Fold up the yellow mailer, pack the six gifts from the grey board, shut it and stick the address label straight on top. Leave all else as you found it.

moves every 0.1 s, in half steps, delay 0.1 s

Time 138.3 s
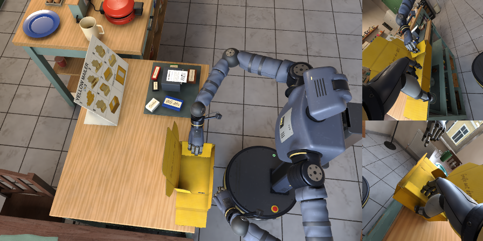C565 R517846374496600492498492400042t518522624i520579626m502578623r487572622l472567610e558785467 L542834300487598517533520408060t515504625i515402626m506457574r490460566l479461559e622776233

L495508428508482496500t500507498i500494498
L498504448506486496500e534516508
R509556526 L497502474
R509560526 L496502494500498498500
R507566526
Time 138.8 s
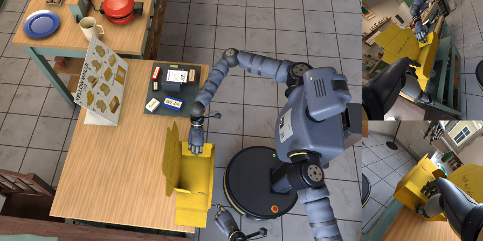C565 R517846374496600492499492400042t518522624i520579626m502578623r487573622l472567610e558785467 L542835285488597522545525414072t515512623i515395623m506457574r490460566l479461559e630779235

R507570526
hold
hold
hold
hold
hold
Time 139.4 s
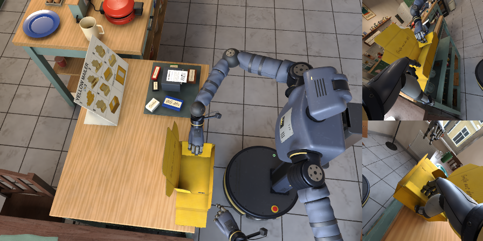C565 R517846374496599491499491400041t518523624i520579626m502578623r487573622l472567610e558785467 L543835285488597521545524414072t515512623i515394623m506457574r490460566l479461559e630779235

L488502505
L484502505
L486502505
hold
hold
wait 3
